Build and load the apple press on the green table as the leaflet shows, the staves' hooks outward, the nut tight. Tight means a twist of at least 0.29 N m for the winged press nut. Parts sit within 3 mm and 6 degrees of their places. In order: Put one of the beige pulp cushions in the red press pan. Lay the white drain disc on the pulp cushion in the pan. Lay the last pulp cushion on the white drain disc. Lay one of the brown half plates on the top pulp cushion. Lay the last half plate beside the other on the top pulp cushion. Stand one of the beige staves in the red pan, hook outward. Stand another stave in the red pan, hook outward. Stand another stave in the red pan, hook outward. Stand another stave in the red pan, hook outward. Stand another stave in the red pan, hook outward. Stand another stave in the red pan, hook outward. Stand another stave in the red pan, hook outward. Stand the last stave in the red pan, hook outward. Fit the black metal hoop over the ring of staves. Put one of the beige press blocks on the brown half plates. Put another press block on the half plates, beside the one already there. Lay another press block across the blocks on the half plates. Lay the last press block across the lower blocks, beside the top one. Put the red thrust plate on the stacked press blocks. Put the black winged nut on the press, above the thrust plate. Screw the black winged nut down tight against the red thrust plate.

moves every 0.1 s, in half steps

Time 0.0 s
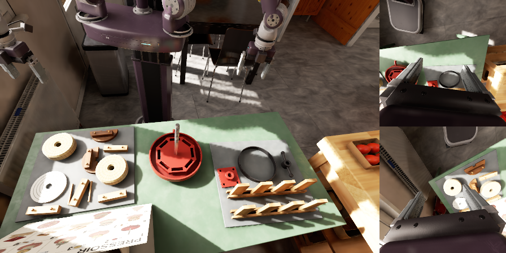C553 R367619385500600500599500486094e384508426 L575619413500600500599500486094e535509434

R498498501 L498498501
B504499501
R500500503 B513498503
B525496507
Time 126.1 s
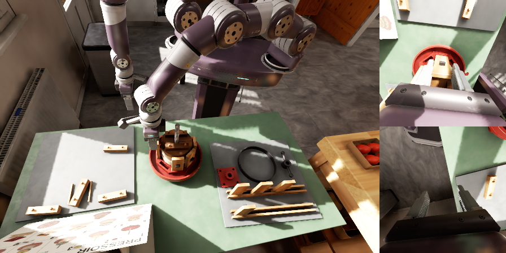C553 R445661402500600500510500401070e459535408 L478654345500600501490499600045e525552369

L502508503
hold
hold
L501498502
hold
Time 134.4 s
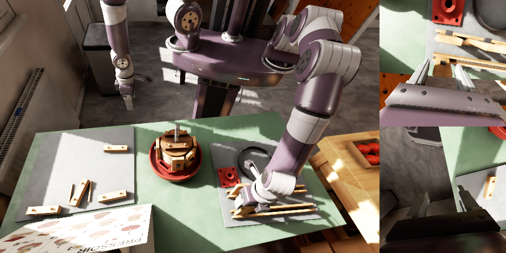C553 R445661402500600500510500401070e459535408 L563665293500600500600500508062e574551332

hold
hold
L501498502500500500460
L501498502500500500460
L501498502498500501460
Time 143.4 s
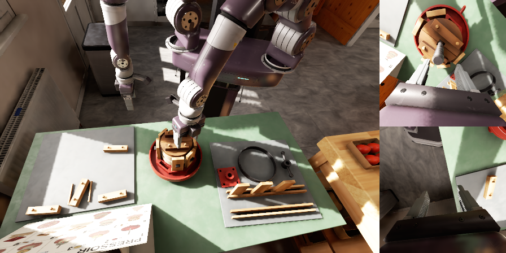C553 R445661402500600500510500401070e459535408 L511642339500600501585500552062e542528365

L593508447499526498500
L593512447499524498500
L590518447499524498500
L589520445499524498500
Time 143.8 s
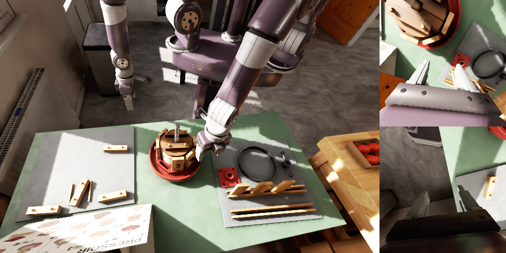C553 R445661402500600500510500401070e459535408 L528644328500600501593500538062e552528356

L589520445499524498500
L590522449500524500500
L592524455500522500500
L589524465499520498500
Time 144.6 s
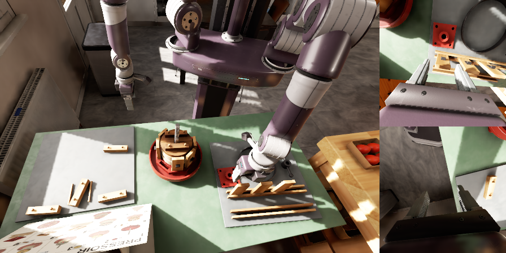C553 R446661402500600500510500401070e459535408 L561655312500600501600500509062e571535341

L512518499499502498500
L503510500
hold
hold
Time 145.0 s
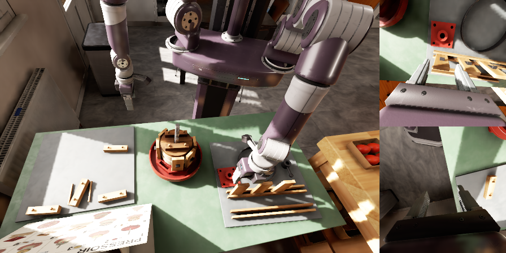C553 R445661402500600500511500401070e459535408 L562657312500600501600500508062e571537340

hold
L501512502
L500524500498498501500
L499528498
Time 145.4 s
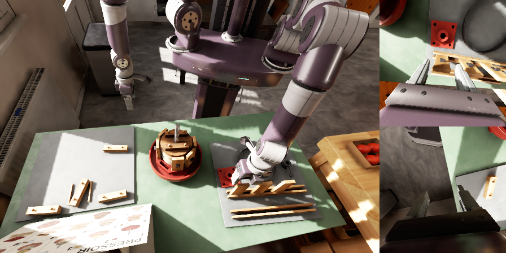C553 R445661402500600500510500401070e459535408 L561661311500600500600500509062e571539339

L500526500
L500520500
L501512502
L501504502
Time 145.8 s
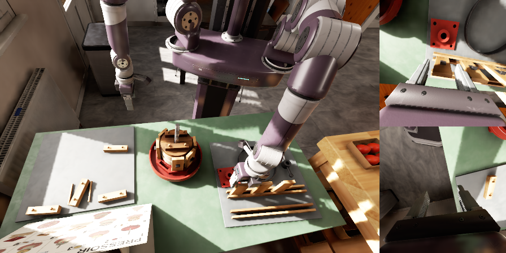C553 R445661402500600500510500401070e459535408 L561665311500600500600500509062e570544338

hold
L501500502500500500460
L501500502500500500460
L501498502500500500460
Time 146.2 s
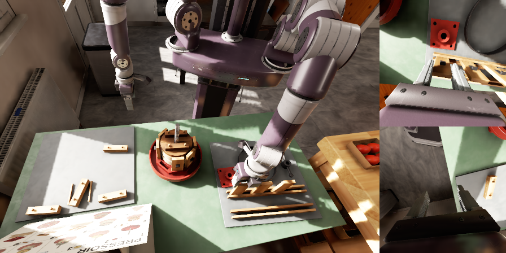C553 R445661402500600500510500401070e459535408 L561665311500600500600500509045e570544338

L501498502498500501490
L502496503498500501490
L504482505500500500490
L505466504
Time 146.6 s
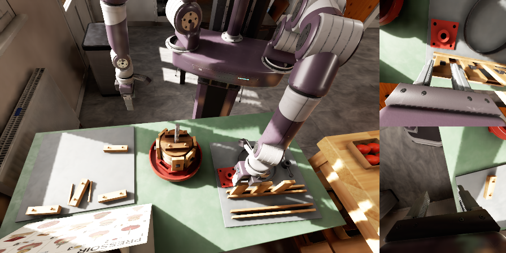C553 R445661402500600500510500401070e459535408 L561663312500600500600500509045e570542338

L502462503
L502466503
L501480502
hold
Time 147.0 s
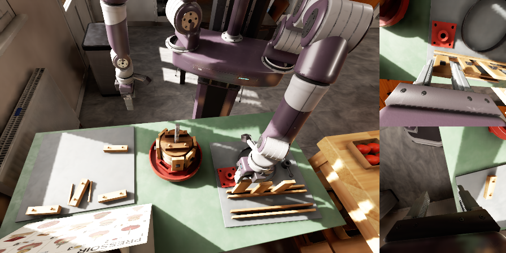C553 R445661402500600500510500401070e459535408 L561657312500600500600500509045e571537340

hold
hold
L495492526
L484488552
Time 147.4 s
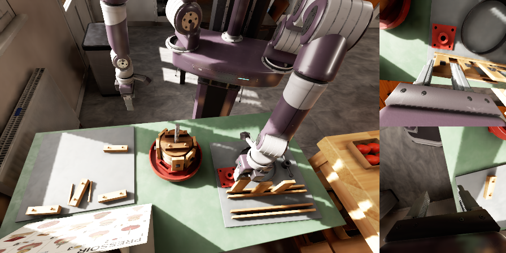C553 R446661401500600500510500401070e459535408 L560656315500600499600500509045e571536341

L472486569
L463486581501500502500
L456486591
L449484594
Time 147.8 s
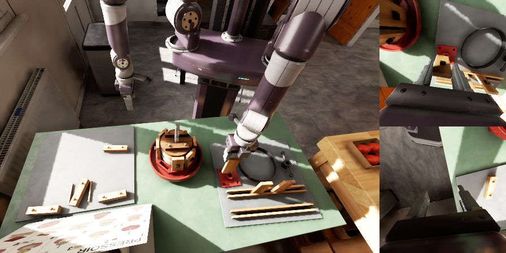C553 R445661402500600500510500401070e459535408 L553654331500600499600500509045e563530350

L445484590
L440484586503498500500
L435484582504498502500
L429484579
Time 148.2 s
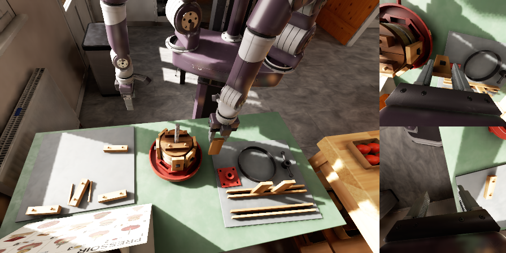C553 R445661402500600500510500401070e459535408 L539651350500600500599500510045e552526362

L424484575
L419482569
L414486558502498503500
L408490547
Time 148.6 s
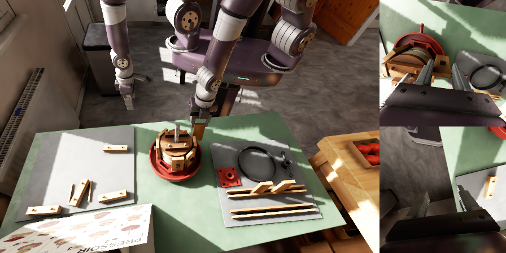C553 R445661402500600500510500401070e459535408 L519648366499600501599501511045e541524375

L406496531
L406504516502500503500
L423508501
L440510490
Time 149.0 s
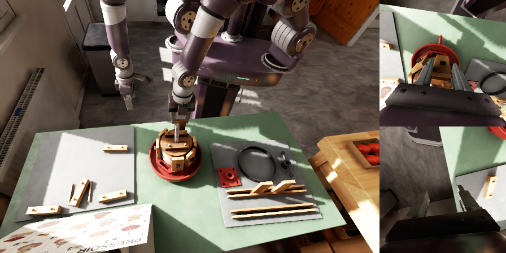C553 R445661402500600500511500401070e459535408 L500649368499600502599501511045e533529380

L466514491
L488514497
L497508500
hold
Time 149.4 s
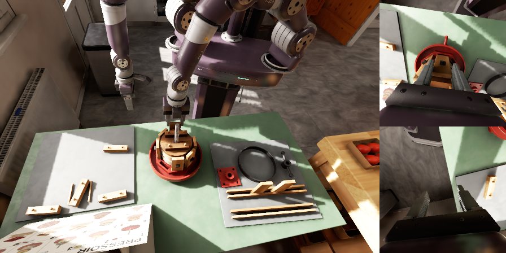C553 R445661402500600500511500401070e459535408 L497651367498600502599502511045e531533379

hold
L501502502499500498500
L500504503
L500504503497500500500
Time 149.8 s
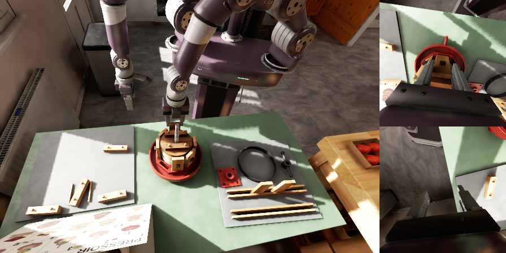C553 R445661402500600500510500401070e459535408 L497652368499600501599501511045e530534380

hold
L502500503
hold
hold
L503498500
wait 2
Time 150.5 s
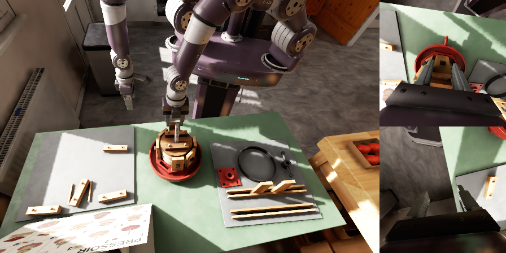C553 R445661402500600500510500401070e459535408 L497653368499600500599501511045e530535380

L506500501
L507504500
L506506501
L503508500
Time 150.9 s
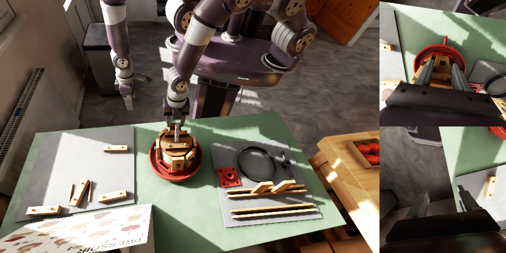C553 R445661402500600500510500401070e459535408 L497654368499600500599501511045e530535380

L503510500
L503508500
L504504502
hold
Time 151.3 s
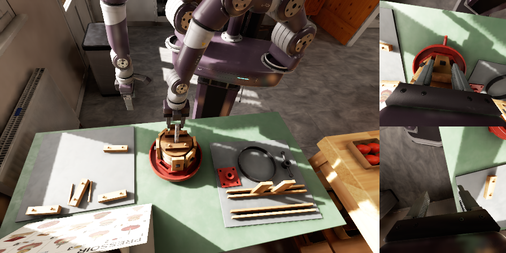C553 R445661402500600500510500401070e459535408 L497656368498600500599501511045e529537380

hold
hold
L503506500
L501512502
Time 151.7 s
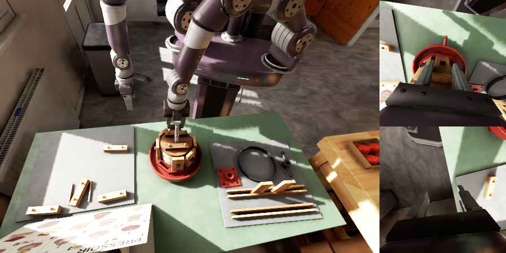C553 R445661402500600500510500401070e459535408 L498656368498600500599502511045e529537379

L501512502
L501510502500500500514
L503506500500500500505
L503502500
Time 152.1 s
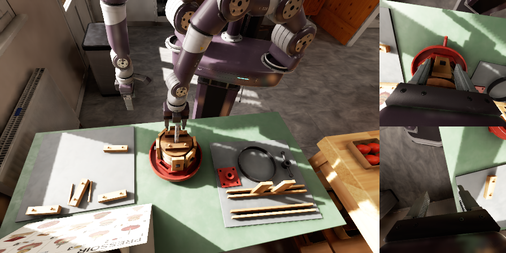C553 R445661402500600500510500401070e459535408 L497659368499600500599501511059e528540379

hold
hold
hold
L504472502
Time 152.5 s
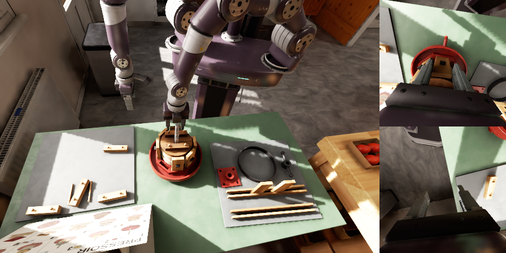C553 R445661402500600500510500401070e459535408 L498658368499600501599501511050e528540379

L507446502499500498500
L518440497500500497500
L533444487502500499512
L557456472
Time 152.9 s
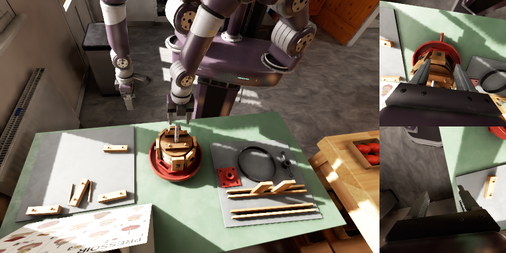C553 R445661402500600500510500401070e459535408 L503646366499600501599501511062e533529380

L580470459500502500500
L592484453
L594496449
L593502444
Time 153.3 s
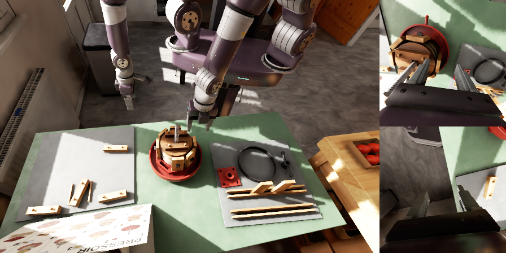C553 R446661402500600500510500401070e459535408 L522643355499600501599501510062e544523372

L594502441
L590508444499502498500
L590512444
L593512444
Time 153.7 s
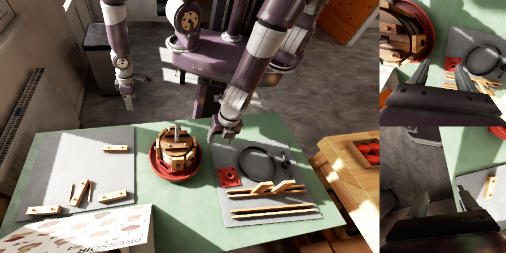C553 R445661402500600500510500401070e459535408 L539645344499600501600501510062e555522361

L595512443
L596516442498500497500
L595518440
L591520441499502498500
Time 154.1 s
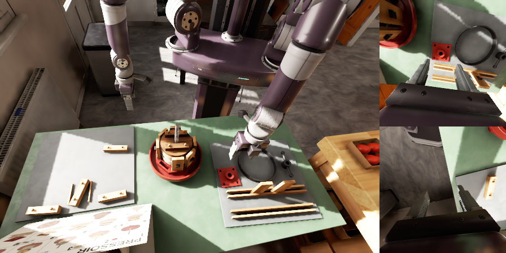C553 R445661402500600500510500401070e459535408 L561649329499600501600501509062e569525350

L588520443
L586520447
L579518452
L568518461
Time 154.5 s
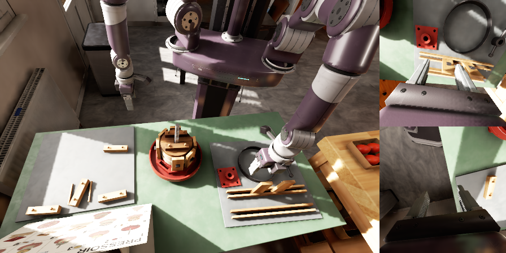C553 R446661402500600500510500401070e459535408 L577653318499600501600501509062e582530342

L553518470
L529518483
L512516493
L503510500
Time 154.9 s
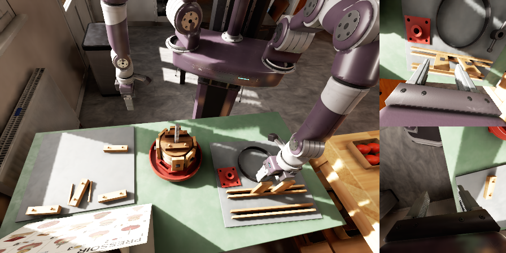C553 R446661402500600500510500401070e459535408 L584657314499600501600501509062e587535339

hold
hold
hold
L502510499499502498500
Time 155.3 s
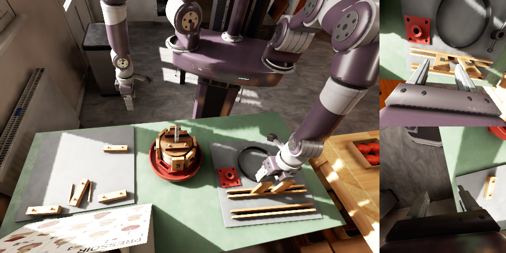C553 R446661402500600500510500401070e459535408 L584658314500600500600500509062e587535339

L502522499
L500528500
L500528500
L500520500
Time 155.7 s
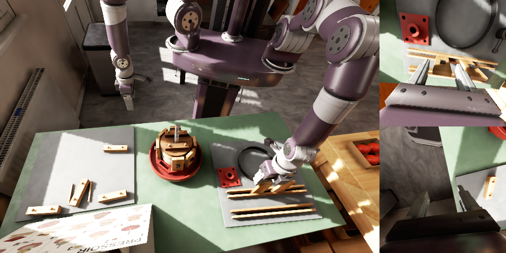C553 R445661402500600500511500401070e459535408 L584664313500600500600500508062e586540336

L501512504
hold
L501500502
hold
L501498502498498501460
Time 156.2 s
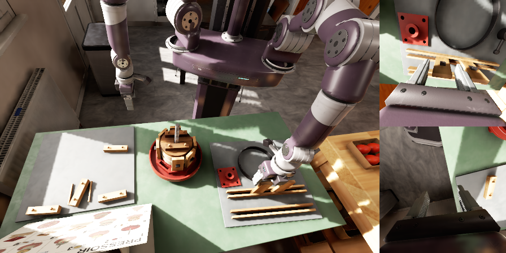C553 R446661402500600500510500401070e459535408 L584665314500600500600500508062e586542336

L501498502498498501460
L501498502500500500460
L501500502500500500490
L501490502500500500490
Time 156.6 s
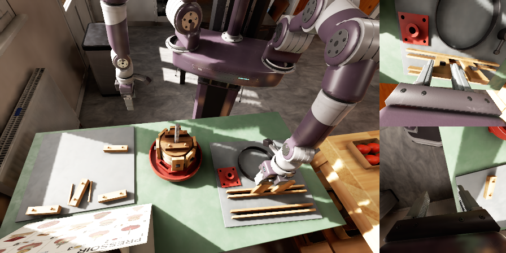C553 R446661402500600500510500401070e459535408 L584665314500600500600500508045e586542336

L503472500500500500490
L503462500
L501460502
L500470500
